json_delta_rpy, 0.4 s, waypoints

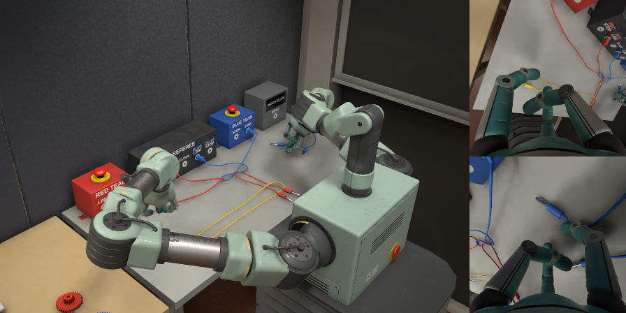R 598 -509 28, 41 28 -87, -71 -49 -50, 39, tips 0 28 102, 28 17 149, -19 11 146. L 516 195 165, 43 -24 -87, 75 -43 50, 33, tips 0 -29 102, 20 -11 147, -19 -11 147. Base. Camera -403 878 1027, 57 -63 -53, -73 -68 1

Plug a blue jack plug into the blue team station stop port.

{"right": {"position": {"x": -15.3, "y": 4.2, "z": 70.2}, "rotation": {"roll": 2.4, "pitch": -2.2, "yaw": 25.2}, "grip": 0.24, "thumb": {"thumb_x": 0.0, "thumb_y": -0.1, "thumb_z": -0.4}, "index": {"index_x": -8.0, "index_y": -5.5, "index_z": -2.8}, "middle": {"middle_x": 0.2, "middle_y": -0.2, "middle_z": -0.1}}, "left": {"position": {"x": -1.2, "y": 0.2, "z": 0.8}, "rotation": {"roll": 0.0, "pitch": -0.1, "yaw": 0.0}, "grip": 0.23, "index": {"index_x": 0.1, "index_y": 0.3, "index_z": 0.4}, "middle": {"middle_x": -0.1, "middle_y": -0.2, "middle_z": 0.3}}}
